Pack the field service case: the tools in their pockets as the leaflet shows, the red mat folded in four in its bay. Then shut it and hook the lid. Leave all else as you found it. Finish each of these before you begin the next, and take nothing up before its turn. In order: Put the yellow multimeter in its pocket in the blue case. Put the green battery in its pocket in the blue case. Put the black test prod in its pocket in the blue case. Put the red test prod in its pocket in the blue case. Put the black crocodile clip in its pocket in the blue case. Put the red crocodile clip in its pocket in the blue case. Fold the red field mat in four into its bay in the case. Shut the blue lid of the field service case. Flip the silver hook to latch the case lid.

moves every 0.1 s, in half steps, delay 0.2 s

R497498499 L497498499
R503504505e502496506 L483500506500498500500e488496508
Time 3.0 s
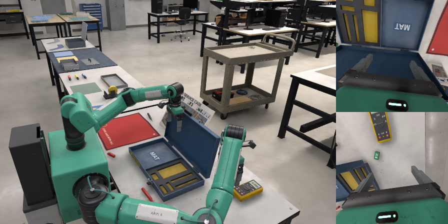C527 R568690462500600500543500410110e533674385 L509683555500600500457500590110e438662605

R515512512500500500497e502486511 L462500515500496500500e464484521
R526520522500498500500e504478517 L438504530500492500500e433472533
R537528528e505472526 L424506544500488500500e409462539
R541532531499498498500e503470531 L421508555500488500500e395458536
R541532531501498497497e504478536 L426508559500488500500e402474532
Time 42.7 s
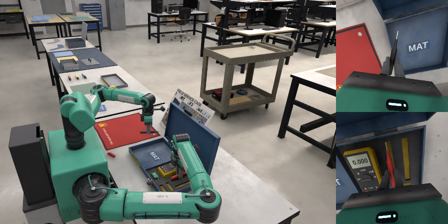C527 R517727503500600500550500413014e536680412 L471710580500600500510500401014e389664622

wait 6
R500500496
R500504496
R498506494
R498508494
R500506496
R498504497
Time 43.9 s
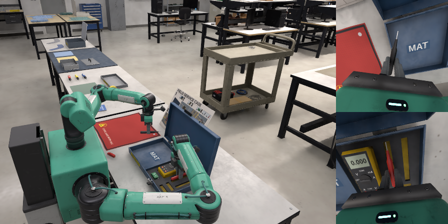C527 R517728502500600500550500413014e536680411 L471710580500600500510500400014e389664622

R499502498
hold
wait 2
R499500498
R501502497
R501504497
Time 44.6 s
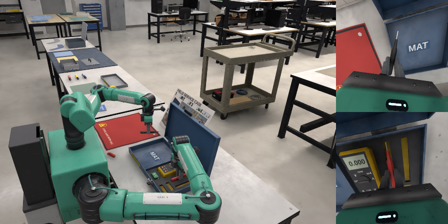C527 R517729502500600500550500413014e536681411 L471710580500600500510500400014e389664622

R499504498
hold
hold
hold
hold
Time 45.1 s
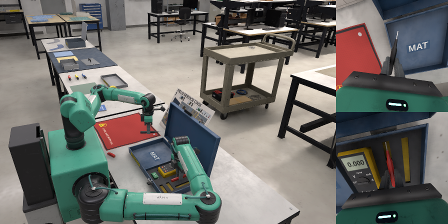C527 R517730502500600500550500413014e536682411 L471710580500600500510500400014e389664622

hold
hold
hold
hold
R499498498501500502510
hold
R501498497500500500500
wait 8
R497476499 L506498487500496500500
R498454497 L514498474500492500500
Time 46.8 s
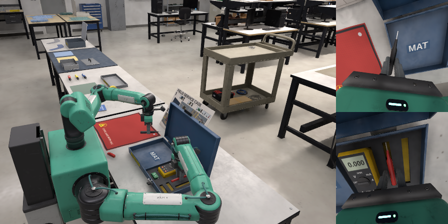C527 R518730502500600500550500413024e536682411 L471710580500600500510500400014e389664622

R502444485499508503500 L522498460500488500500
R509448470498516504500 L525498451500484500500
R525456443497520507500e497478447 L528496447500482500500
R538464421496524509500 L528496447500482500500e555480486
R542476414496526509500 L528496444502484499500
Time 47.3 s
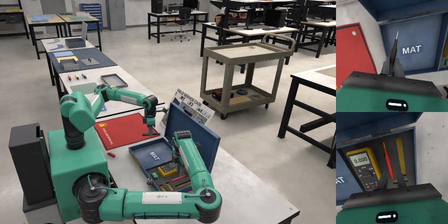C527 R518720499498600499545500411024e536677409 L475710573500600500519500402014e397662621

R540486418496526509500 L528496447502488499500
R536498430499526513500 L526502448500492500500
R533496443501526516500 L527500449499494498500
R531498449499524517500 L526500448499494498500
R534498452499524517500 L526500448500494500500
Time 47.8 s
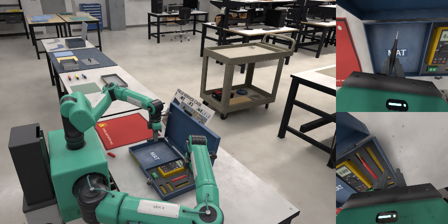C527 R529714479488599499522501403024e534675388 L483710558500600501531501405014e411658617

R539496456501524516500 L529500446500494500500e555486472
R542494459501526516500 L529500446499494498500
R543496463501526516500 L530502447500494500500
R540498470501524516500 L530504447500494500500
R537500476499524517500 L528506447
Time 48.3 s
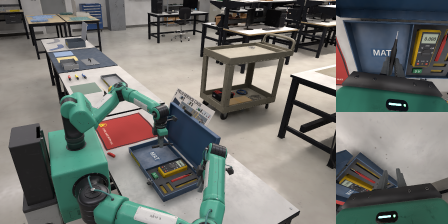C527 R540714466472596504498504400024e530678376 L491711544500600500537500407014e426655610

R534498483499524517500 L526504448499496498500
R533496493500524514500 L526502448499494498500
R532496501500526514504 L526502448500494500500
R527496509504526514500 L525504451500494500500
R524496515508526512500 L524504452499494498500
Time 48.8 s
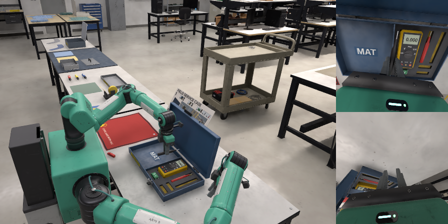C527 R551714460458590513472501404024e529680374 L501712528500600500542500409014e443654599

R525498520509526511500e504504510 L524500452499494498500e539494461
R528498522509526511500 L526498452500496500500
R533500526509526511500 L528502454500496500500
R537504528509526511500 L526506455499494498500
R540506529509526511506 L522508457499494498500
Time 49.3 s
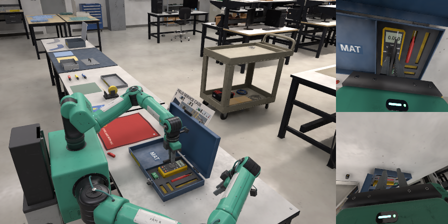C527 R560714465453583530449503414028e530682376 L508713515500600501546501411014e454653588

R540506529509526511504 L521506458500496500500
R539504532511526510500 L522510457500498500500
R540504536511526510500 L522518457
R541506538509526511500 L524528459
R542508540509526511503 L524536463
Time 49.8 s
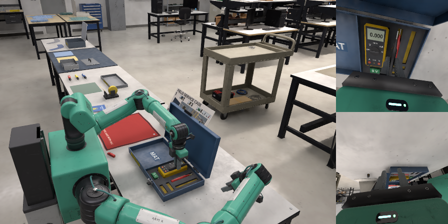C527 R571715473454574549430503429032e532686381 L516716502500600501550501413014e463655577

R538508537508524509500 L522538467
R532506532507520507500 L516534473
R523502525506516506500 L510524479
R516500518505512504500 L506514487
R508498512 L501506494
